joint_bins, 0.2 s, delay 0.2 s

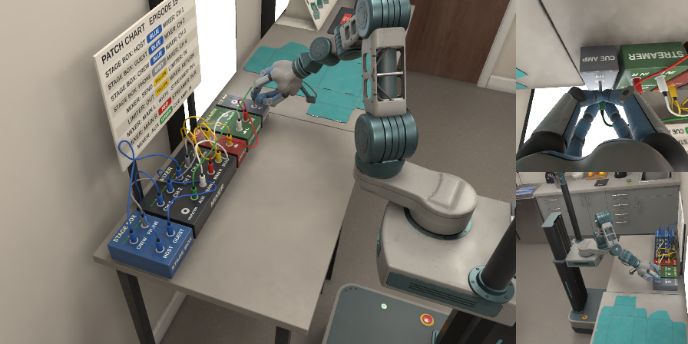R joints 11 49 25 117 -40 10 -86, 620 -288 950, 71 4 -70, 50 67 55, 7, tips 0 -8 157, 10 0 158, 0 17 156, -19 0 157. Torso joints 589. Base. Camera 215 845 1758, 24 -69 -68, -94 -35 2

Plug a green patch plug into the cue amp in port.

128 128 130 129 128 126 126 0 128 128 128 128 128 128 128 128 128 128 128 128 128 128 128 128
